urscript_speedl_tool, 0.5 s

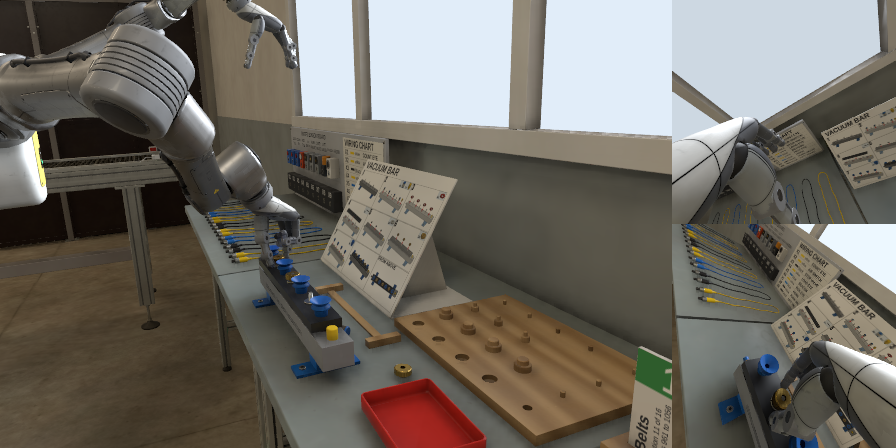R -138 322 1019, 1 100 -1, 55 1 84, 21, tips 14 25 134, 17 77 136, 6 47 79, -11 43 71. L -159 -91 1338, 0 100 0, -84 0 -54, 104, tips 9 10 133, 25 -112 135, 6 -113 135, -11 -113 131. Camera 415, -1 24 97, 100 5 0

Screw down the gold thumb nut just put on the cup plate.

speedl(in_tool([0.002, -0.001, 0.000, 0.00, -0.01, -0.38]), a=5) # right
rq_move(204) # right
set_thumb([0.000, 0.000, 0.000]) # right
set_index([0.000, 0.000, 0.000]) # right
set_middle([0.000, 0.000, 0.000]) # right
set_ring([0.000, 0.000, 0.000]) # right
speedl(in_tool([0.000, 0.000, 0.000, 0.00, 0.00, 0.00]), a=5) # left
rq_move(0) # left
set_thumb([0.000, 0.000, 0.000]) # left
set_index([0.000, 0.000, 0.000]) # left
set_middle([0.000, 0.000, 0.000]) # left
set_ring([0.000, 0.000, 0.000]) # left
